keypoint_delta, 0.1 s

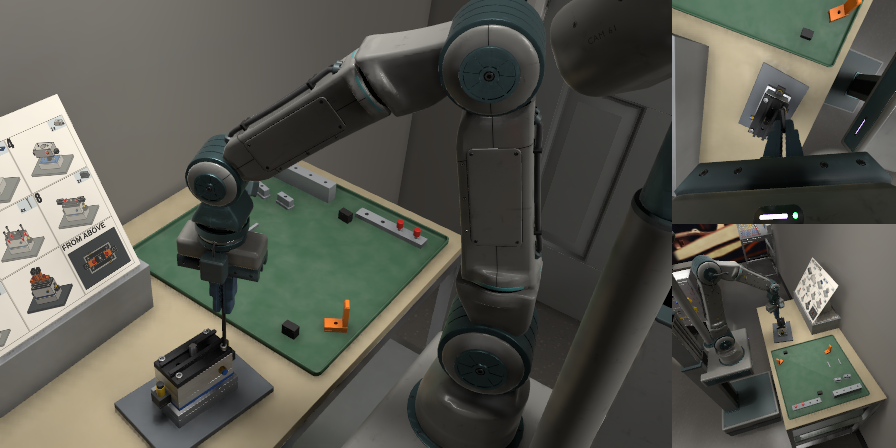R -99 721 724, 0 100 0, 98 0 -20, 4. Base. Camera 922, 5 62 79, 100 -8 0

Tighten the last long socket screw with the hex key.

R500500500505500489495500511 B500500500
